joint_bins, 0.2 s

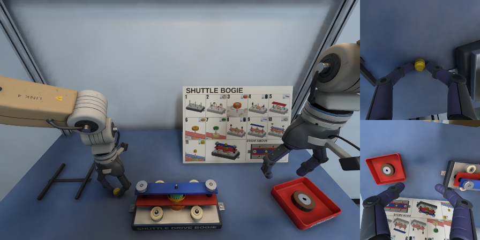R joints 143 33 -118 120 -71 37 79, 328 -244 201, 0 0 -100, -7 100 0, 60, tips 0 -39 146, 0 38 147. L joints 112 17 -127 97 -61 20 -120, 393 207 21, -8 3 -100, -29 -96 0, 23, tips 0 20 146, 0 -20 146. Torso joints 471. Base. Camera 112 -1 506, 81 -1 -59, -1 -100 0

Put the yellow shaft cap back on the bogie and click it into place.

128 128 128 128 128 128 128 120 128 128 128 128 128 128 127 128 128 128 128 127 128 31 128 124 128 128 131 128 128 128 128 128
